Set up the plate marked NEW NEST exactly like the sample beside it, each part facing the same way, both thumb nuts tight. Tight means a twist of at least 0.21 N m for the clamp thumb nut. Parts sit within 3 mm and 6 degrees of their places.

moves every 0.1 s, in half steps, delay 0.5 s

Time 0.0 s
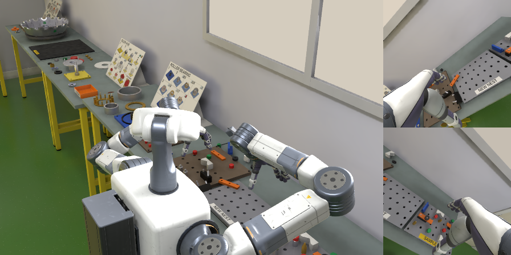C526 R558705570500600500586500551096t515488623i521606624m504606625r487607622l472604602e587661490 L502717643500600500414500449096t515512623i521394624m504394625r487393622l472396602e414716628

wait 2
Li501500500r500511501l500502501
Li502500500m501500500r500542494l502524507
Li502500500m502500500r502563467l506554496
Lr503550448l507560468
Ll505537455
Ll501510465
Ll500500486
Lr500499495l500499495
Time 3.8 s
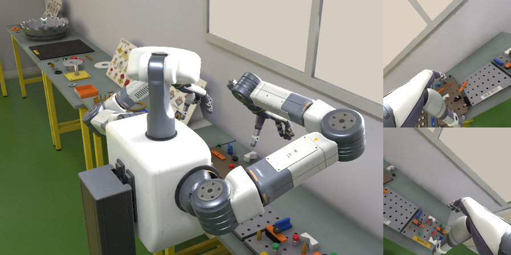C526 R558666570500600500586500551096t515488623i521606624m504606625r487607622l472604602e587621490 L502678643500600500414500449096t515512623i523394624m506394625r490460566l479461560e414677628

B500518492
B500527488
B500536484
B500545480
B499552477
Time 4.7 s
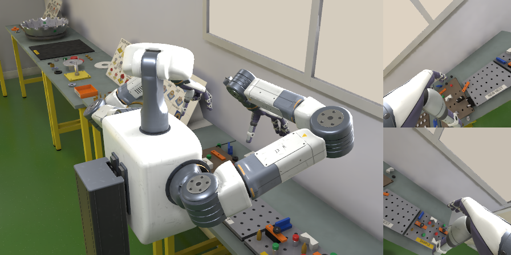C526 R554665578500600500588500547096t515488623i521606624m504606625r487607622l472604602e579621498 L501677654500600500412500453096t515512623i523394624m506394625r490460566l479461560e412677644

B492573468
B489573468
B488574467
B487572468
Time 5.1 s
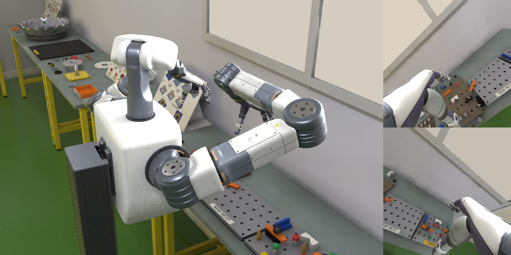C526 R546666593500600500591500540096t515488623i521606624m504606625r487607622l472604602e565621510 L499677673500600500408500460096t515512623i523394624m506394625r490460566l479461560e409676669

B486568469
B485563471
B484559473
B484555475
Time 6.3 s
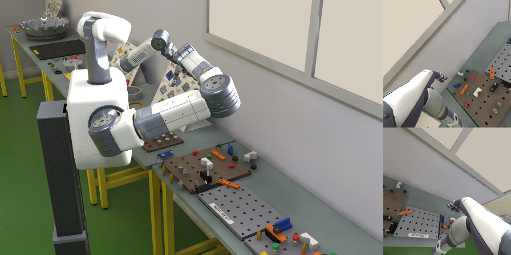C526 R518665635500600500598500518096t515488623i521606624m504606625r487607622l472604602e519621548 L491678723500600500402500482096t515512623i523394624m506394625r490460566l479461560e403676737

hold
hold
hold
hold
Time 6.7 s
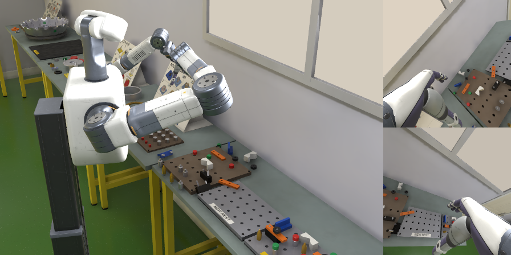C526 R516665638500600500599500517096t515488623i521606624m504606625r487607622l472604602e514621553 L490677727500600500401500483096t515512623i523394624m506394625r490460566l479461560e402677744

hold
hold
hold
hold
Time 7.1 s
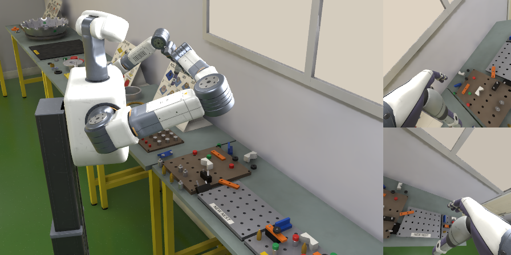C526 R516665637500600500599500517096t515488623i521606624m504606625r487607622l472604602e514621553 L490677726500600500401500483096t515512623i523394624m506394625r490460566l479461560e402677744

R502500484 L504516500500496500500
R509502466 L508536500500490500500t500495501i500507501m500506500
R515502438 L516566496500480500500t500488501i500515501m500512500
R520500418 L520590492500474500500t500487501i501514501m500512500
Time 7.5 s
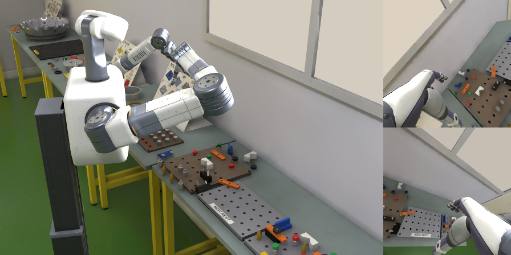C526 R516666637500600500599500517096t515488623i521606624m504606625r487607622l472604602e514621553 L491677726500600500401500483096t515512623i523394624m506394625r490460566l479461560e402677744

R522500404 L520608488502470498500t500487500i501511500m500512500
R522500404 L514614484502468498500t500488500i500511500m500512500
R522500404 L508618480502466498500t500487500i500511500m500512500
R520500408 L502618478500466498500t500487500i500511500m500512500
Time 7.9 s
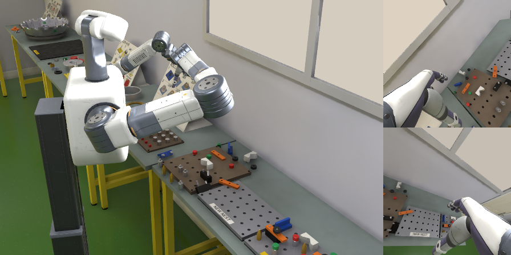C526 R517666632500600500599500517096t515488623i521606624m504606625r487607622l472604602e514622547 L492684727500600500403500477090t515506624i523403626m506400625r490460566l479461560e402679743

R522500408 L497616474500466498500t500498500i500501500m500501500
R522500408 L491614468500466498500t501488499i499506499m500506499r500500498l500500498
R520500412 L485612464502466498500t500497500i500503500m500505500r499500500l501500500e499556466
R518500420 L481612460502466500500t500497500m500505500r500500501
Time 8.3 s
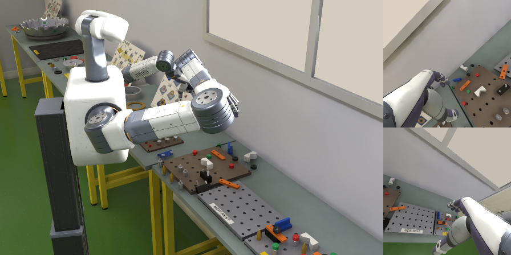C526 R522666614500600500599500517096t515488623i521606624m504606625r487607622l472604602e511625527 L495705724501600501410501457058t515490624i524418626m506416625r490460566l479461560e399685740

R513500442 L475610458502466500500t500495500i500503500m500502500r500500501
R509500464 L471610455502466500500t501483496i499509498m500507498r500500497l500500498
R504500484 L467606455502466500500t500501500i500500499m500501500r500499500l499500500
L465602455502468500500t499507501i500497501r500500501l500500501
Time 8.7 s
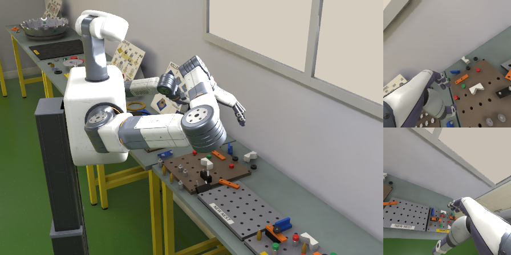C526 R526666596500600500599500517096t515488623i521606624m504606625r487607622l472604602e504630509 L494727718502600501421502438039t516479624i523425625m506424625r490460565l479461559e398695735

R500500500 L469592461502472500500i501495501l500500501
L475574470502476498500
L484552484500484500500e493522470
L492534492500492500500
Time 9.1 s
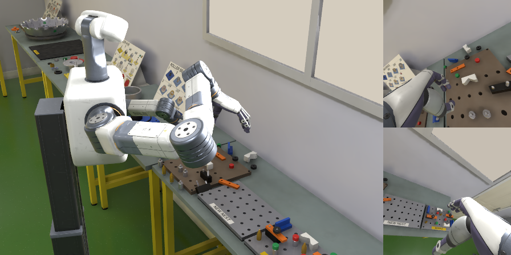C526 R528666588500600500599500517096t515488623i521606624m504606625r487607622l472604602e500633501 L488748710502600502437503422025t516470623i523431624m506429624r490460565l479461558e396709723

L500516502
hold
hold
hold
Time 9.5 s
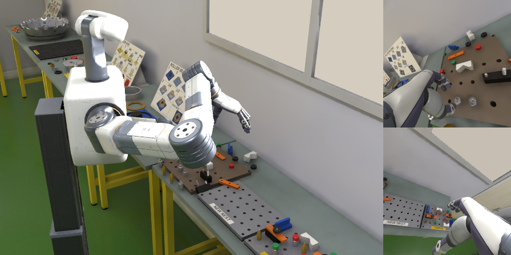C526 R528666588500600500599500517096t515488623i521606624m504606625r487607622l472604602e499633501 L483763703502600503451503413039t515480625i524426625m506427625r490460566l478461560e393718712

L500514498
L502530500498500500500t500496500i500504500m500504500
L502542500t501494499i499502500m500502500r500500499
L502538502t500495500i500504500m500504500r500499500
L500530500t500495500i500505500m500505500r500499500
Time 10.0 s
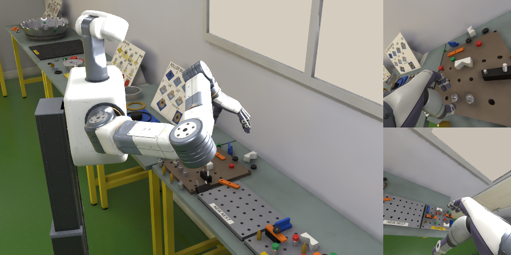C526 R528666588500600500599500517096t515488623i521606624m504606625r487607622l472604602e499633501 L483765704502600503452504413039t515480625i524426625m506427625r490460566l478461560e393718712

L500520500t500496499i500502499m500502499r500500499
L500512500t500497500i500504500m500504500r500501500
L500506500t500497500i500504500m500504500
Li500503501
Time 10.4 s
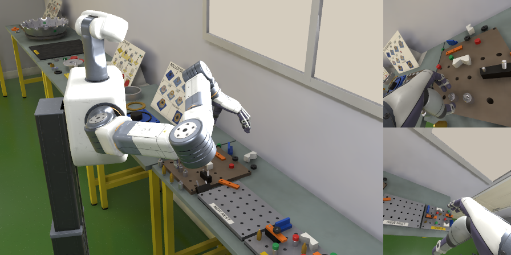C526 R528666588500600500599500517096t515488623i521606624m504606625r487607622l472604602e499633501 L484770703502600502451503413032t515476624i524429625m506429625r490460566l478461560e392719710

Lt500497500i500504500m500504500
Lt500499500i500501500m501500500
L500500500t500493498i499504499m500503499r500499498l501500499
Lt501488496i499505498m500505498r500500497l501500497
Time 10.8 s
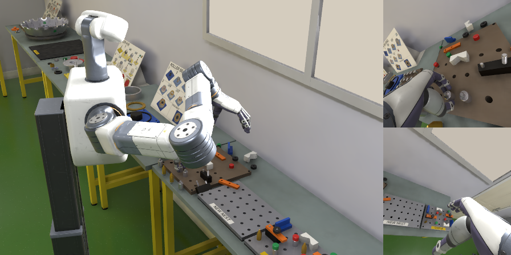C526 R528666588500600500599500517096t515488623i521606624m504606625r487607622l472604602e499633501 L484774704502600502452503413023t515472624i524433625m506434625r490460566l478461560e392720710

Lt501487496i499506498m500506498r500500497
Li499506498m500506498r500500497l501500497
Lr500500497
Lr500500497l501499498
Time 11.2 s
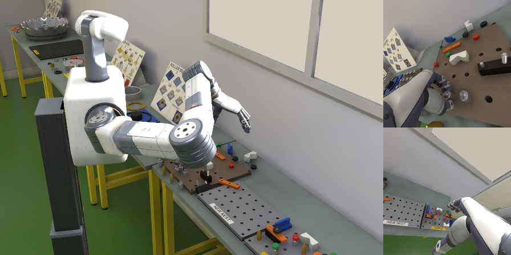C526 R528666588500600500599500517096t515488623i521606624m504606625r487607622l472604602e499633501 L484774704502600502451503413018t515470624i524437625m506437625r490460566l478461559e392720710

Lr500500497l500500498
hold
L500494500r500499497l500500498
L500484500
L502464498500504500500e504490514
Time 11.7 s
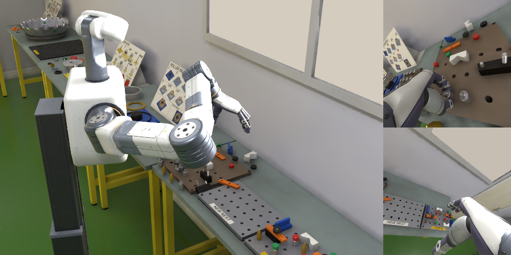C526 R528666588500600500599500517096t515488623i521606624m504606625r487607622l472604602e499633501 L484774704502600502451503413015t515468623i523438625m506438625r490460562l479461556e392720710

L506442492500508500500r499499499l500499499e508486522
L516428476500516500500e520490520
L533432451500522500500e538506507
L547444427500528500500r500499499l500499499e556522491
L558462415500528500500e568532477
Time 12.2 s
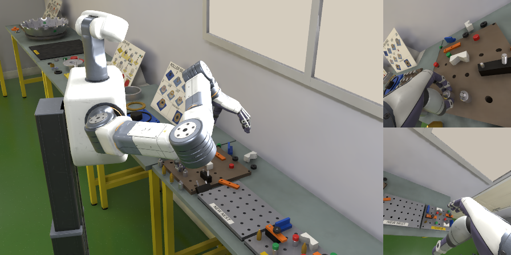C526 R528666588500600500599500517096t515488623i521606624m504606625r487607622l472604602e499633501 L484772703502600502451503413015t515468623i523438625m506438625r491459557l479461552e392719710

L562478409500528500500e573534467
L562488407500528500500e573534461
L560496407498528500500e571530459
L562502405498530500500e569526457
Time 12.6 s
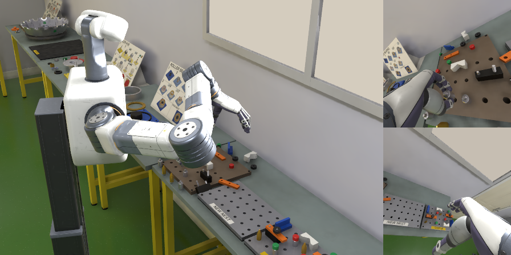C526 R527666588500600500599500517096t515488623i521606624m504606625r487607622l472604602e499633501 L488760697502600502442503419015t515468623i523438625m506438625r490459557l479460552e399720712

L562506407498530500500e569522457
L562508407500528498500e567518455
L562508407500528498500e565514453
L562510407498528498500e565508453
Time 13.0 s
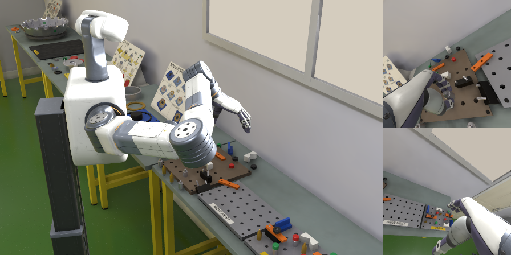C526 R528666588500600500599500517096t515488623i521606624m504606625r487607622l472604602e500633501 L499756680502600502428503431015t515468623i523438625m506438625r490458556l478459551e413726705

L562514407498528500500
L560520409498528500500
L554528419498526500500
L543540435498524500500
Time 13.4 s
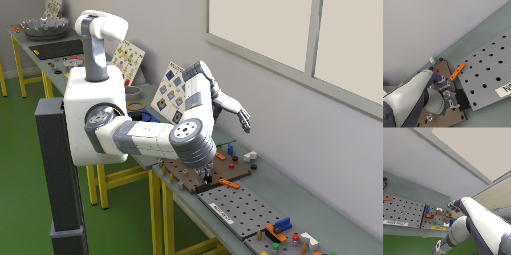C526 R528666588500600500599500517096t515488623i521606624m504606625r487607622l472604602e499633501 L511757662503600501416503446015t515468623i523438625m506438625r490458556l478459551e426730697

L527542457500518500500
L512534480500510498500
L502520496
L498510502t500489497m500507497r500499500l500499500
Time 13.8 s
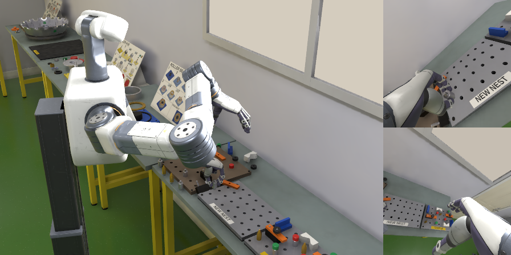C526 R528666588500600500599500517096t515488623i521606624m504606625r487607622l472604602e499633501 L522760647503600500408503460015t515468623i523438625m506438625r490458556l478459551e435731690

hold
hold
hold
L500506500500502500500
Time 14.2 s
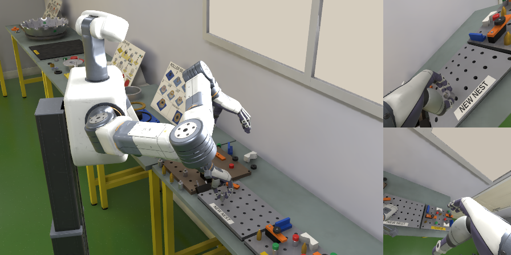C526 R528666588500600500599500517096t515488623i521606624m504606625r487607622l472604602e499633501 L528767637503600500404503472015t515468623i523438625m506438625r490458556l478459551e440731685

L498510500502502498500
L498514500
L500512500
L502514500
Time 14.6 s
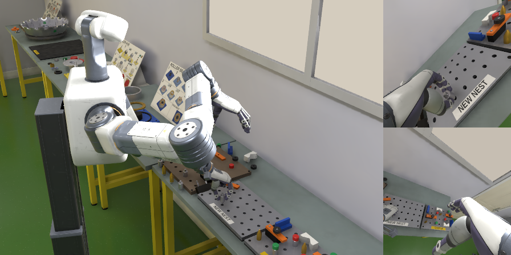C526 R528666588500600500599500517096t515488623i521606624m504606625r487607622l472604602e499633501 L528768637503600500404503472015t515468624i523438625m507438625r490457556l478458551e439731685

L500514500
L500514500
L500512500
L500508500
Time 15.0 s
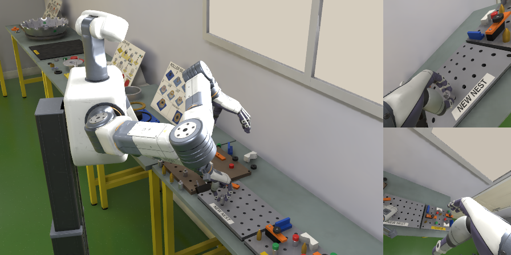C526 R528666588500600500599500517096t515488623i521606624m504606625r487607622l472604602e499633501 L528770637504600501404504473015t515468624i523438625m507438625r490457556l478458551e439731685

hold
hold
Lt500491498i500504499m499505498
Lt500497499i500501499m500502499
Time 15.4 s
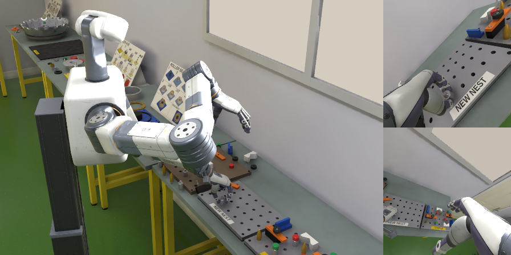C526 R528666588500600500599500517096t515488623i521606624m504606625r487607622l472604602e499633501 L528773637504600501404504473015t515468624i523438625m507438625r490457556l478458551e438731685

Lt500501500i500499500m500499500
Lt500503500i500497500m501497500
Lt500505500i500495500m500495500
Lt500506500i500494500m500493500r500500503l501502502
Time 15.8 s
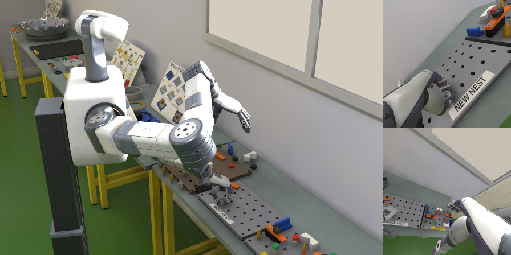C526 R528666588500600500599500517096t515488623i521606624m504606625r487607622l472604602e499633501 L528774637504600501404504473015t515468624i524438625m506438625r490457556l478458551e438731684

Lm500495500r500501504l500501503
Li500498501r500502507l500501504
L500492500l500501503e506496508
L498476500r500500503l501502504
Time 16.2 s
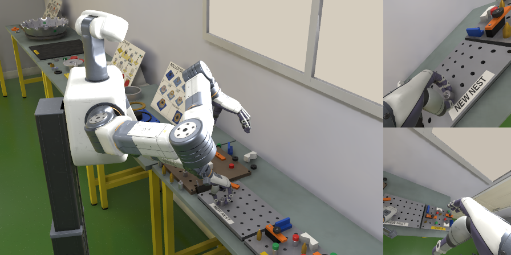C526 R528666588500600500599500517096t515488623i521606624m504606625r487607622l472604602e499633501 L528774637504600501404504473020t515470624i524436625m507436625r490457556l478458551e438731684

L488456512500496500500t500503501i500498500m500498501r500500502l501501504
L467446531500488500500r500500502l501501503
L445448555500482502500t500502500
L427462573500478502500r500501501l500500501
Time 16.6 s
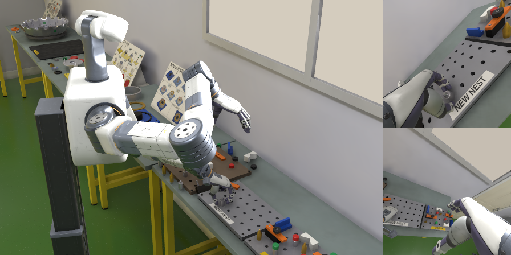C526 R528666588500600500599500517096t515488623i521606624m504606625r487607622l472604602e499633501 L528773637504600501404504473030t515475624i524430626m507430625r490459563l478460555e438731685

L416478580500476502500
L412488584500476500500e419490556
L412490582500476500500e417482558
L410492582502476502500e415476556
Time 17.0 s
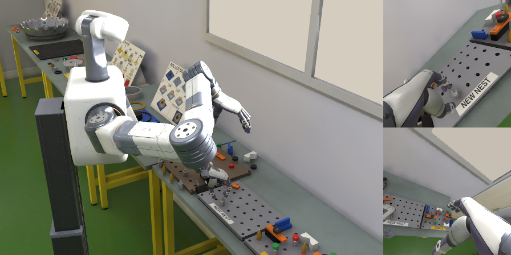C526 R528666588500600500599500517096t515488623i521606624m504606625r487607622l472604602e499633501 L523764643504600501406504467035t515478625i524429626m507428626r490459565l479461559e435731689

L408492580502476502500e411472552
L406492578502476502500e411466552
L404494578500476502500
L407498576500476502500
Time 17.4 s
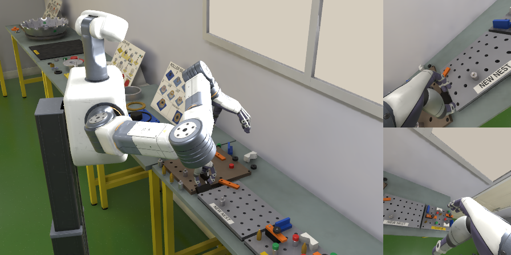C526 R527666588500600500599500517096t515488623i521606624m504606625r487607622l472604602e499633501 L508761656504600501411504454035t515478624i524429626m507428626r490460566l479461560e424730696

L415508570500478500500
L429520557502480500500
L453528537502486500500
L478526518500492502500
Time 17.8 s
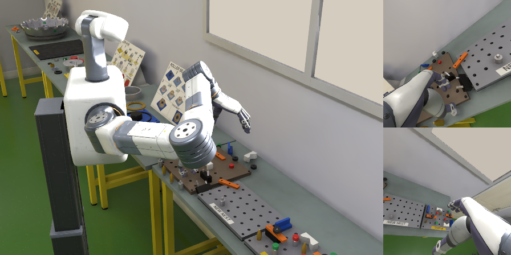C526 R528666588500600500599500517096t515488623i521606624m504606625r487607622l472604602e499633501 L489759673503600502420503439035t515478624i524429626m507428626r490460566l479461560e402723709

L494520506
Le504500502
L500506500
hold
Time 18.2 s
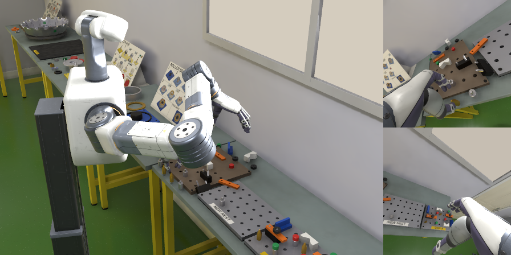C526 R527666588500600500599500517096t515488623i521606624m504606625r487607622l472604602e499633501 L474762684503600502429503430035t515478624i524429626m507428626r490460566l479461560e388714715

hold
hold
hold
L502518500502498500500
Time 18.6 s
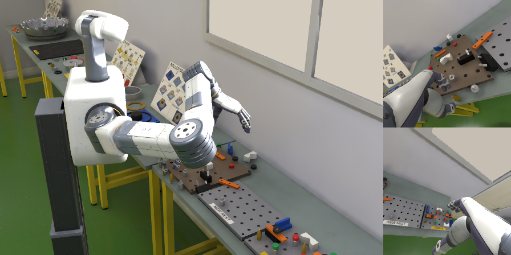C526 R528666588500600500599500517096t515488623i521606624m504606625r487607622l472604602e499633501 L474764685502600502430503429035t515478624i524429626m507428626r490460566l479461560e387713716

L502536500t500496500i500504500m500504500
L502546500i500503499m499503499
L500540500500498498500t500496500i500505500m500505500
L500530500t500490500i500506500m500505500
L500522500t500499500i500500501m500501500
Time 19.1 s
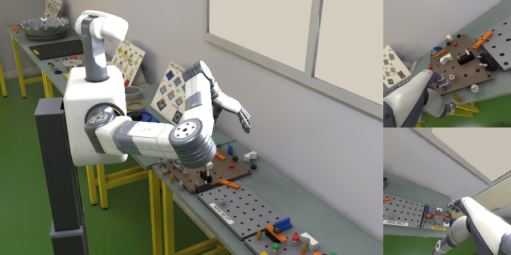C526 R528666588500600500599500517096t515488623i521606624m504606625r487607622l472604602e499633501 L474765685502600502430503429035t515478624i524429626m507428626r490460566l479461560e387713716

L500512502t501494499i499503499m500504499r500500499l500500499
L500506500t500497500i500506500m500505500r500500501l501500500
L500502500t500497500i500505500r500500501
Lt500498500i500504500m500504500
